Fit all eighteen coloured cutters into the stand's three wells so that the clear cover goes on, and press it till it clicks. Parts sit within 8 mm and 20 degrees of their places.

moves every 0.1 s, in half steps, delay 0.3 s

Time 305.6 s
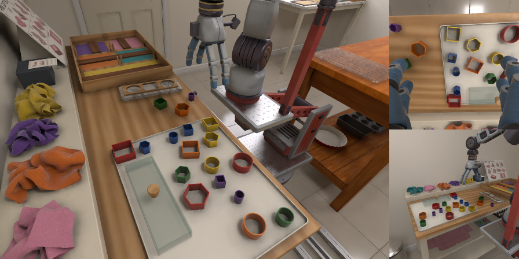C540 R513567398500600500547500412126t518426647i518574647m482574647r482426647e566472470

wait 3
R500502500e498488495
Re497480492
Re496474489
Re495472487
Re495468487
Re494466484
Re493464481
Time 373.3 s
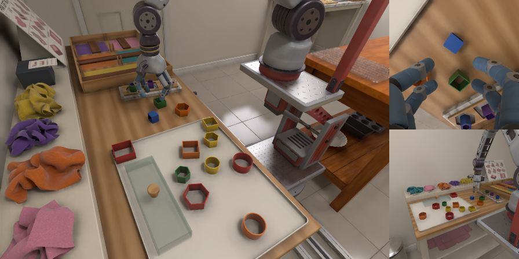C540 R469601420500600500403500524053t518465647i518534646m482534646r482466646e522462434

hold
Rt500502500i500498500m500499500r500501500
R498500495500508500500t500507500i500494500m500494500r500506500
R496500489500518500500t500510500i500491500m500491500r500509500
R491504481500536500500t500510500i500489500m500489500r500511500
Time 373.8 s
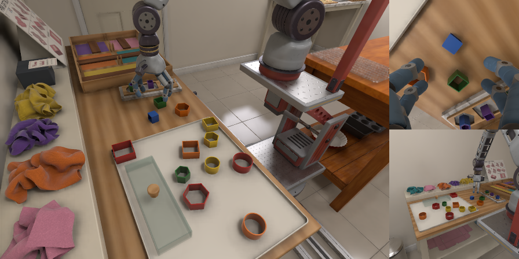C540 R469601420500600500403500524084t518450647i518550646m482550647r482450647e522462434

R487508472500556500500t500507500i500488500m500489500r500511500
R484524464500566500500t500506500i500488500m500488500r500512500
R484540464500566500500t500504500i500495500m500495500r500505500
R487542472500552500500t500505500i500496500m500495500r500505500
R492532483500536500500t500505500i500498500
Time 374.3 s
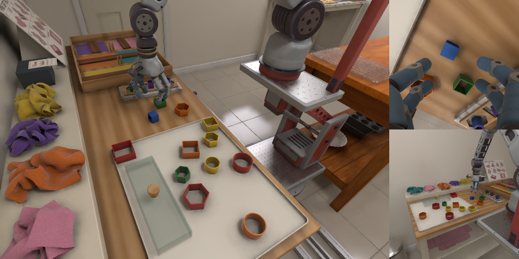C540 R467602416500600500412500548060t518462647i518538646m482539647r482461647e521463432

R497526492500518500500t500503499i500495499m500495499r500505499
R499530497500506500500t500501500i500499500m500499500r500501500
R500536500t500501500
R500544500
R500540500
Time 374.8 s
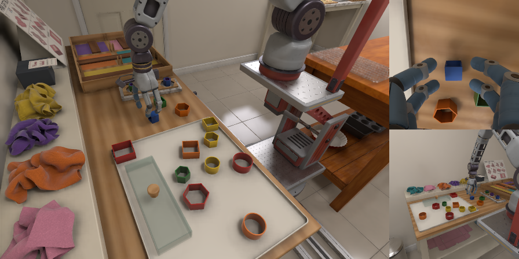C540 R464611410500600500439500579045t518469647i518530646m482530647r482470647e515471427

R502528501i500499500m500499500r500501500
R500516500t500504500i500496500m500495500r500505500
Rt500507500i500492500m500492500r500508500
Rt500510500i500490500m500490500r500510500
R500502500t500502500i500499500m500498500r500502500
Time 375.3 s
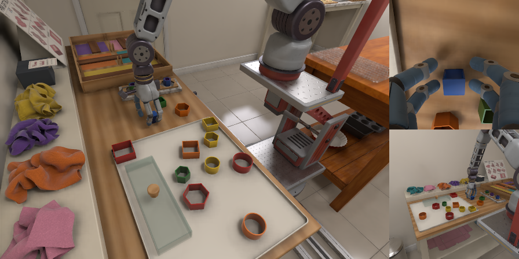C540 R464620410500600500439500579044t518470646i518530646m482530647r482470647e510477425

R500502500t500504499i500494498m500493498r500507498
R500500500t500506498i500491497m500489496r500511496
R500498500t500508497i500488496m500486495r500514495
R500498500m500487496r500513496
Rt500502499i500496499
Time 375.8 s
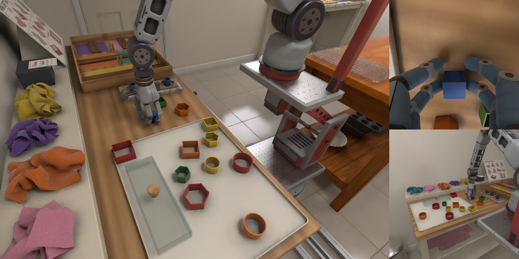C540 R464622410500600500439500579029t518478646i518523646m482523647r482477647e510478425

hold
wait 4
R500498500
R500486500
R500468500
R500438500
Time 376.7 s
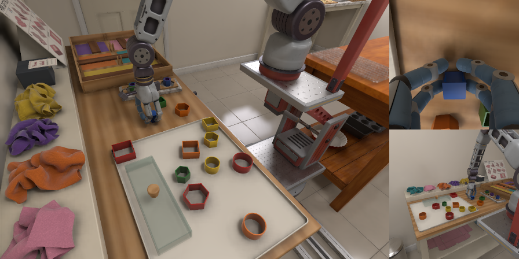C540 R464621410500600500439500579010t518485644i518511643m482522646r482478646e510477425

R499416497500504500500
R498416490500512500500
R498434481500520500500
R497464474500530500500
R497492472500534500500
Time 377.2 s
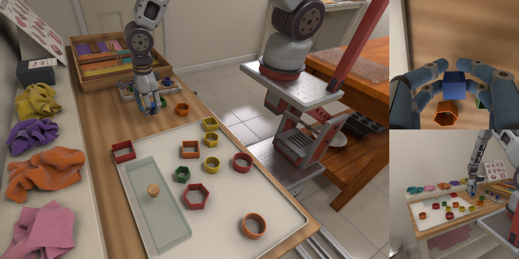C540 R464609410500600500440500580010t518485644i518511643m482522646r482478646e516470427

R497524479500526500500
R499544488500516500500
R498546495
R501532498
R502514501497500507500
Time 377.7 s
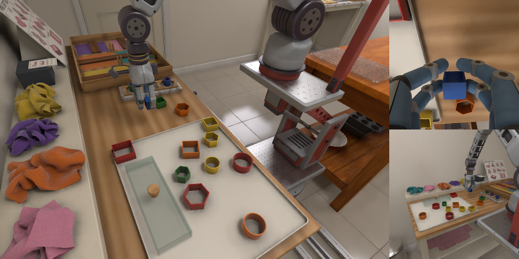C540 R463602404500600500460500592010t518485644i518511643m482522646r482478646e520467425

R502504501492500516500
R505494503487500532500
R510494502482500544500
R514492504479500554500
R513494506477500560500
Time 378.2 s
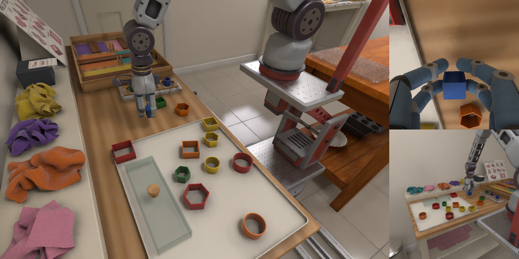C540 R463609403494600498463500593010t518485644i518511643m482522646r482478646e517469424

R514496504477500560500
R514498504477500558500
R513500506477500558500
R513502506477500558500
R514504504478500556500
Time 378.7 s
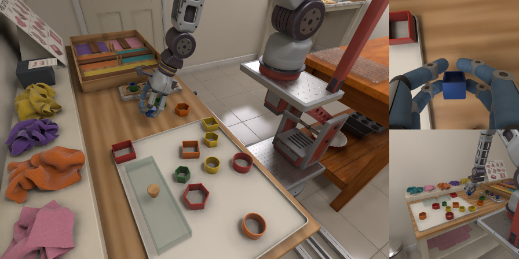C540 R465607404450584480463500593010t518485644i518511643m482522646r482478646e522464426

R512506503479500554500
R509506504482500544500
R507506503487500532500
R504512502493500519500
R500526500
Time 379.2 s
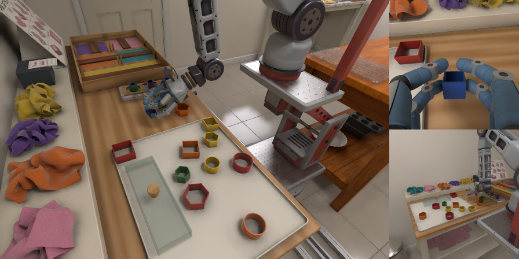C540 R467606405419549468464500593010t518485644i518511643m482522646r482478646e506485420

R498536499498500504500
R500542500
R500538500
R500528500
R500520500
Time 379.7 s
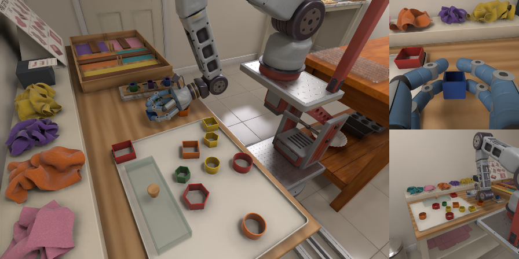C540 R468610405411529465464500593010t518485644i518511643m482522646r482478646e498502417

R500512500
R500506500t500498501i500502501m500490497r500510497
Rt500491502i500510502m500499499r500501499
Rt500485503i500518504m500508501r500492501
Rt500486502i500519503m500510501r500490501
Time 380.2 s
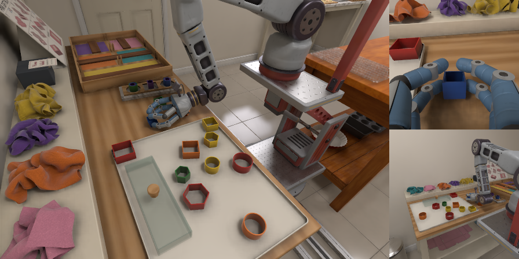C540 R468617405411529465464500593010t518485644i518511643m482522646r482478646e496510416

R500498500t500491501m500510501r500490501
Rm500505500r500495500
R500498500
R500498500
R500496500
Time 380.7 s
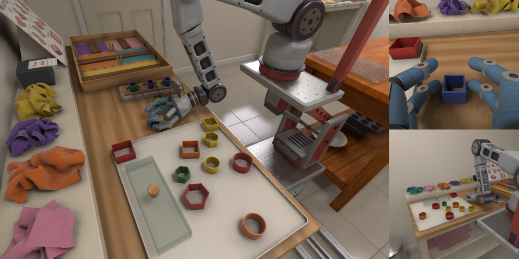C540 R468618405411529465464500593042t518470647i518528647m482529647r482471647e496510416

R500496500
hold
R500498500
R504488502
R508474502
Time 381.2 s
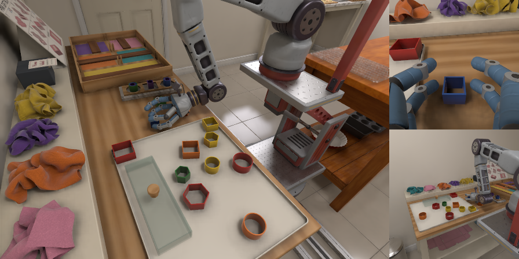C540 R468617405411529465464500593048t518468647i518532647m482532647r482468647e496509416

R514456504
R517444506
R509452504504500486500
R494476499514500465500
R486494496521500450500
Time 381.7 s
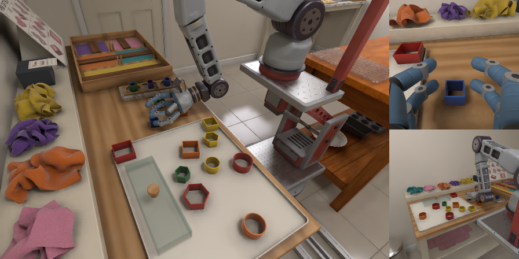C540 R470612406411529465464500593048t518468647i518532647m482532647r482468647e498504417

R485500495521500446500
R485500493522500444500
R485500495522500444500
R485500493522500444500
R485502495522500444500
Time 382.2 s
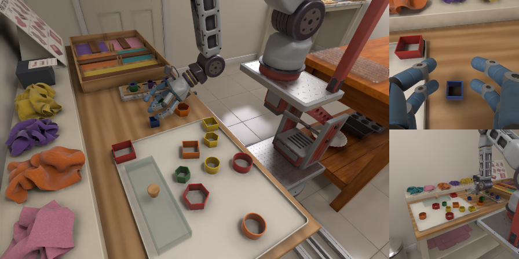C540 R469606405424558470464500593048t518468647i518532647m482532647r482468647e512476422

R485502493522500444500
R483504494523500442500
R484504492523500442500
R485506493522500444500
R491504496517500459500
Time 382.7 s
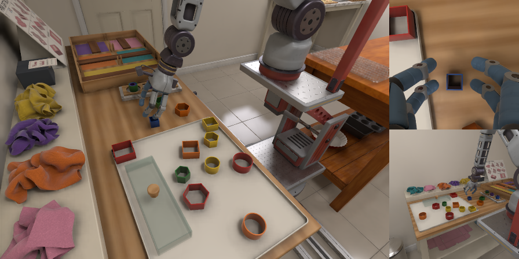C540 R466608404457589483463500593048t518468647i518532647m482532647r482468647e523463427

R496502498507500479500
hold
hold
R504500502
R521496507500502500500t500501500i500498500m500498500r500502500
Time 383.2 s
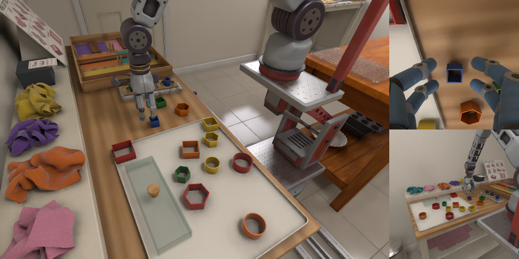C540 R463608403500600500463500593048t518468647i518532647m482532647r482468647e517470424

R538492513500504500500t500505499i500493499m500493499r500507499
R549500518500504500500t500501500i500499500m500499500r500501500
R545512517500504500500t500502500i500497500m500497500r500503500
R530512512t500499500i500501500m500501500r500499500
Ri500501500
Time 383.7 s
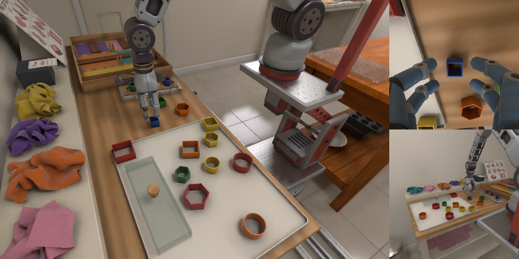C540 R468608405500600500465500594044t518470646i518530646m482530647r482470646e519468425

Rm500501500r500499500
hold
R500502500
R498516499
R496530498
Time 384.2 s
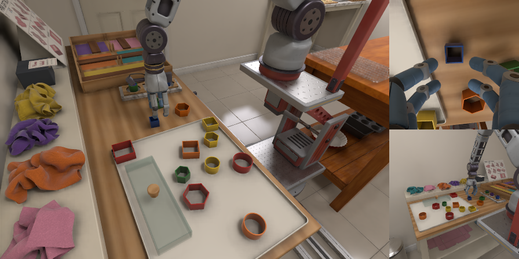C540 R474609407500600500466500594043t518470646i518529646m482529646r482471646e520466425

R498542499
R500542500
R500534500
R500522500t500501500i500499500m500499500r500501500
R500512500t500504500i500495500m500495500r500505500
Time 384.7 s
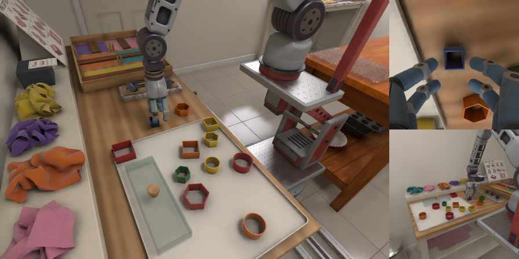C540 R474616407500600500466500594043t518470646i518529646m482529646r482471646e517470424

Rt500508500i500492500m500492500r500508500
R500502500t500510500i500489500m500489500r500511500
Rt500501500i500498500m500498500r500502500
Rt500503499i500493498m500494498r500506498
R500496500t500507497i500488496m500491496r500509496
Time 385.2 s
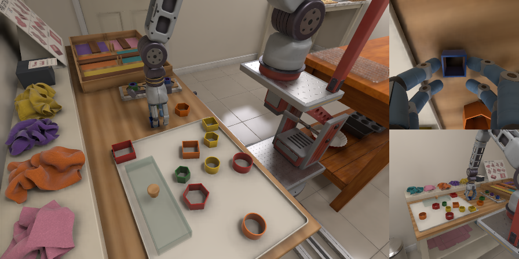C540 R473620407500600500466500594032t518476646i518524646m482524646r482476646e514474423

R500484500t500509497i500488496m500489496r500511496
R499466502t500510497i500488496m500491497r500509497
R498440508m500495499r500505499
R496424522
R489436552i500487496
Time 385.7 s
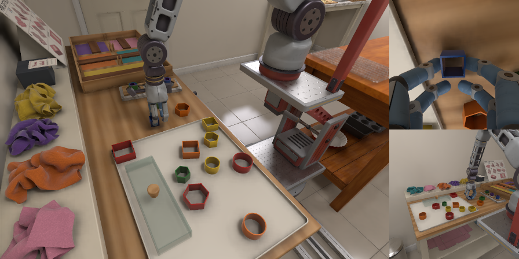C540 R473619407500600500466500594028t518477646i518521646m482513643r482487643e514473423

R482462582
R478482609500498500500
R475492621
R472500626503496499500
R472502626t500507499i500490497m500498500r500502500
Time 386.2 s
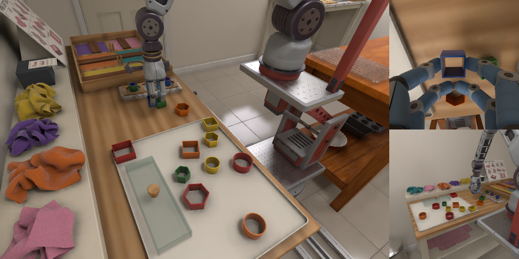C540 R471604420500600499466501594027t518478646i518521646m482508642r482492642e521463432

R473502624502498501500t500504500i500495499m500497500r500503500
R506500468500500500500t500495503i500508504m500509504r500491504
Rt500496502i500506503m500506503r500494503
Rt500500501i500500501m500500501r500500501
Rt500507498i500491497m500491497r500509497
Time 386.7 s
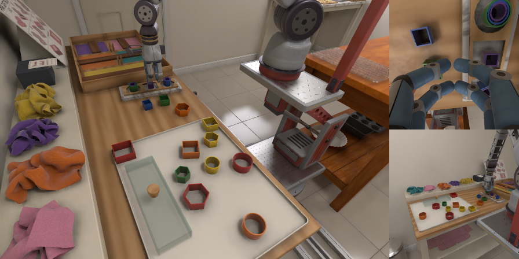C540 R464604450500600500464500593003t518489644i518507642m482507642r482493642e518463451

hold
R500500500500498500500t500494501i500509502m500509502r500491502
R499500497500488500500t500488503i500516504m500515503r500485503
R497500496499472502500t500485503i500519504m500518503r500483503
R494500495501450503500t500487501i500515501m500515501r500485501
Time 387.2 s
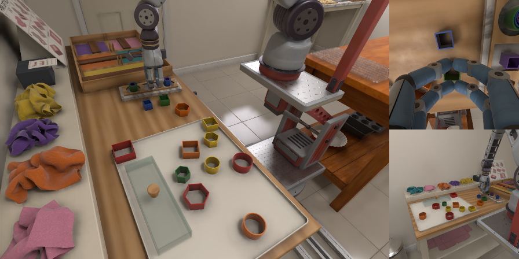C540 R466604439500600500464500593000t518490644i518505643m482507643r482493643e519463445

R492498494501430503500i500510500
R489500490501420503500
R489500490500416504500
R491500491500414504500
R493500492498414504500
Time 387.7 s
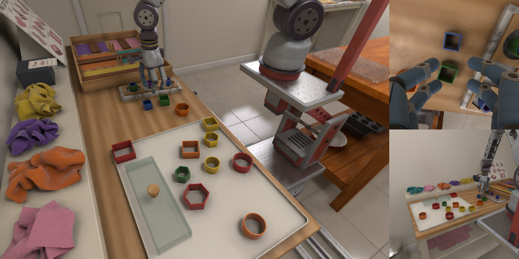C540 R465603438499600500429499571041t518471647i518528646m482528646r482472646e519463444

R491500491498414504500
R489500490498414504500
R489500490496414503500
R488500492497414501500
R488500492497414501500
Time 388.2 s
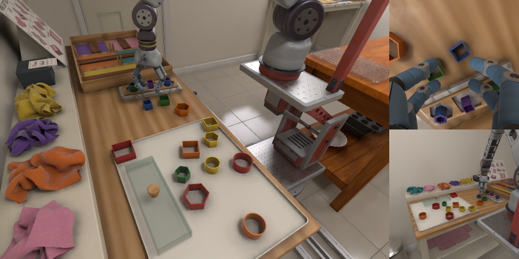C540 R462603436496600497400496500043t518471647i518529646m482529646r482471646e519463444

R489500490497414501500
R491500491496414500500
R488500492496414500500
R488500492496414500500
R489500490496414500500
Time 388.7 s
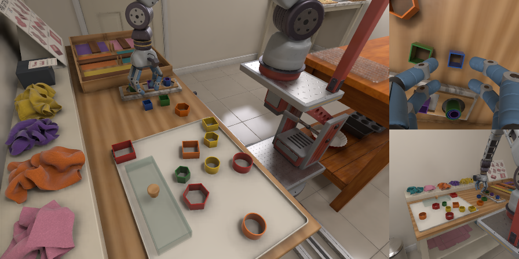C540 R459603433499600492429494429043t518471647i518529646m482529646r482471646e517465444

R489500490496414498500
R487504490496416498500
R486510491498418499500
R490518493498428499500
R494524495499448497500
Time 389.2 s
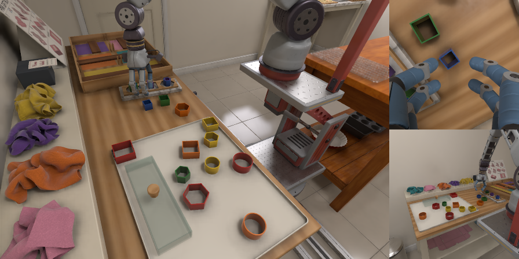C540 R457603431507599491500491400043t518471647i518529646m482529646r482471646e513468444

R496524498499468497500
R496514498500486500500
hold
hold
R502500501500500500500
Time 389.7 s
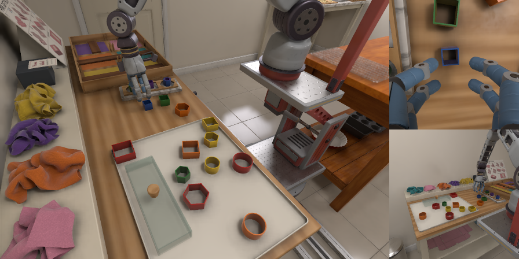C540 R455608430513599494547489412043t518471647i518529646m482529646r482471646e508474442

hold
R500506500
R500520500
R500534500
R500542500
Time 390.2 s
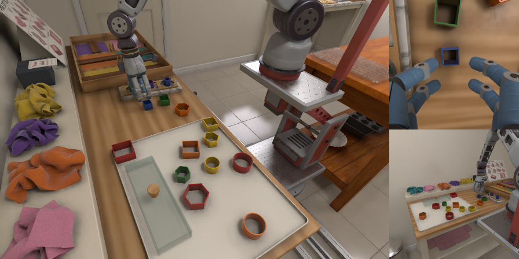C540 R455609430512599494547489413043t518471647i518529646m482529646r482471646e508475442

R500544500
R503534499
R501520498t500503500i500498500m500498500r500502500
R500508500t500506500i500495500m500494500r500506500
R500504500t500509500i500491500m500491500r500509500
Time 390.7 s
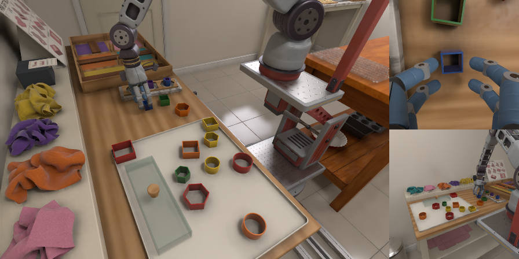C540 R455618430512599494547489413043t518471647i518529646m482529646r482471646e504480441

R500502500t500505500i500489500m500490500r500510500
Rt500505500i500496500m500495500r500505500
Rt500500499i500501500m500496500r500504500
R500496500t500505499i500495499m500497499r500503499
R500482500t500508497i500488496m500492497r500508497
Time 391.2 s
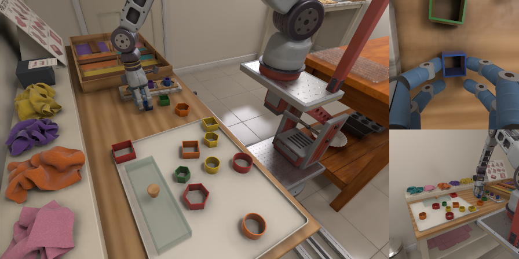C540 R455620429512599494547489413029t518477647i518523647m482520647r482480646e503482441

R499460502t500510497i500484495m500489496r500511496
R500436509
R499428526501502503500t500511497i500485495
R497442558504506506500
R494466588505510509500
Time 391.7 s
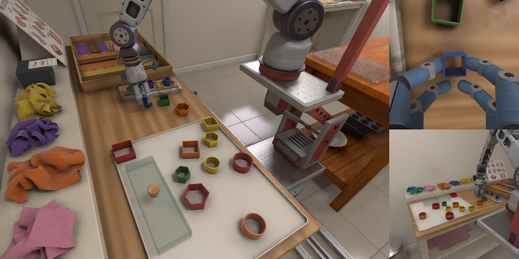C540 R455614430512599494547489413027t518479646i518522646m482511643r482490643e505479441

R495486610507512510500
R495496615507512510500
R496502599507510510500
R496504571506508507500
R498510537
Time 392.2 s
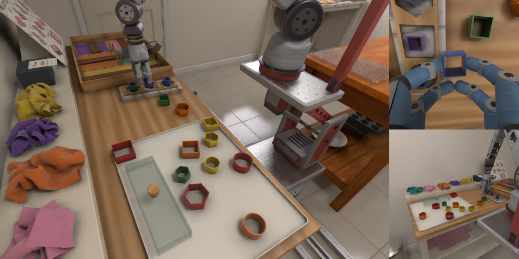C540 R454604450505600497541495409027t518479647i518522646m482508643r482492643e512469451

R500516515502502501500
hold
hold
hold
R497502501502500496500
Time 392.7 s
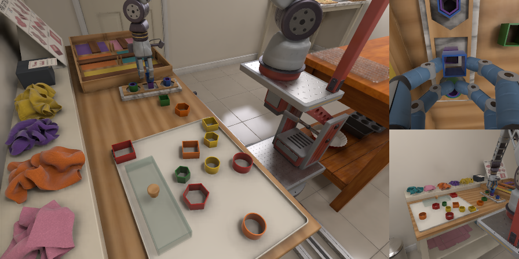C540 R453606463501600500537499407027t518479647i518522646m482508643r482492643e512470459

R496502505500500491500
R496504505500500487500
R496506505500500487500
R496512503
R499514502
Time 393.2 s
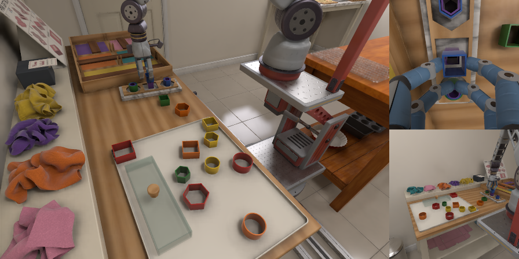C540 R453606464504600500537499407027t518479647i518522646m482508643r482492643e511471459

hold
hold
R500500500
hold
R500500500
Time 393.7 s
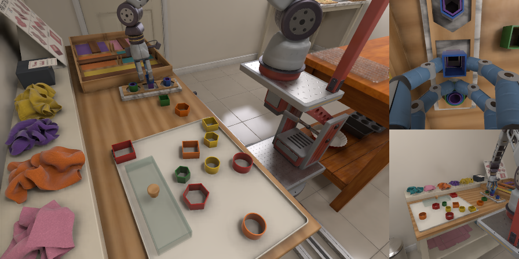C540 R452609464509600500537496407027t518479647i518522646m482508643r482492643e508475459

R500492500
R500486500
R502488501495500497500
R501496503490500498500
R499500502492500498500
hold
R500500500
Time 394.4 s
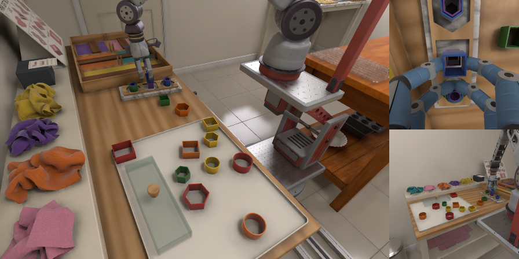C540 R452607464510599499537495407027t518479647i518522646m482508643r482492643e509474460

hold
hold
R500502500500498500500
R499506502
R499510502500498500500
R502512501
